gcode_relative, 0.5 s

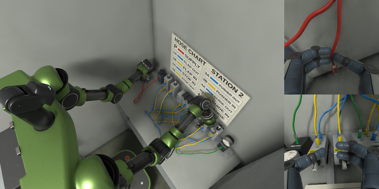R 685 -187 175, 9 0 -100, 0 100 0, 18, tips 0 -18 130, 12 16 131, -12 17 131. L 617 425 34, 16 -5 -99, -73 67 -15, 0, tips 0 10 130, 12 -9 132, -12 -7 132. Base. Camera 212 -380 1277, 22 48 -85, 83 -54 -10

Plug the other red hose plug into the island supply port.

T1 G91 G1 X0.0 Y0.0 Z0.0 A0.0 B0.0 C0.0 S17.3
T2 G91 G1 X-4.3 Y-6.8 Z17.0 A1.6 B-1.3 C-3.4 S0.0
